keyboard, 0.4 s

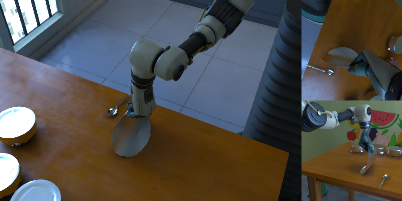R -48 730 683, -56 74 36, 51 66 -55, 0, tips 14 42 126, 16 54 126, 7 44 66, -10 42 59, -22 40 53. Camera 858, 1 71 70, 100 -2 0

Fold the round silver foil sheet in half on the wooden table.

> a3 f10 w1 i4 j7
